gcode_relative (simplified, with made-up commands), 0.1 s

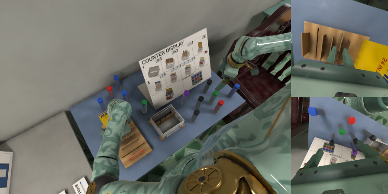R 329 -243 204, 11 8 -99, -56 83 0, 110. L 412 274 83, -1 14 -99, 100 -1 -1, 22. Base. Camera 103 323 893, 43 -27 -86, -56 -83 -2

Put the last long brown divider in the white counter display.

G4 P0
